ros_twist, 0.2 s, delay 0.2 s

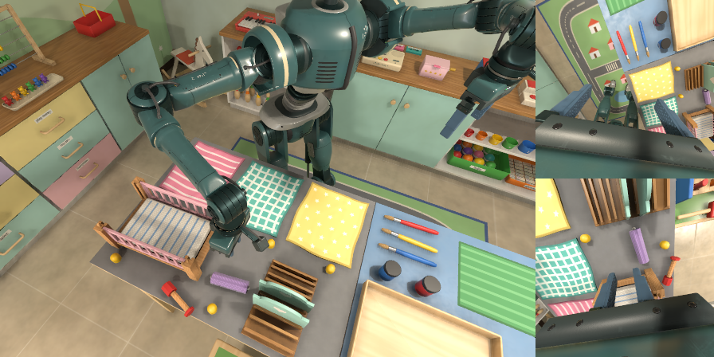R 358 -510 185, -2 -1 -100, 56 -83 0, 29. L 478 45 429, 0 0 -100, 0 -100 0, 110. Base. Camera 620 -605 846, -48 35 -81, 55 84 4

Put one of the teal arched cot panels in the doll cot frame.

right_twist: {linear: {x: 0.196, y: 0.078, z: -0.027}, angular: {x: 0.00, y: 0.00, z: 0.00}}
right_gripper: {position: 0.029}
left_twist: {linear: {x: 0.000, y: 0.000, z: 0.000}, angular: {x: 0.00, y: 0.00, z: 0.00}}
left_gripper: {position: 0.110}
cmd_vel: {linear: {x: 0.000, y: 0.000}, angular: {z: 0.00}}
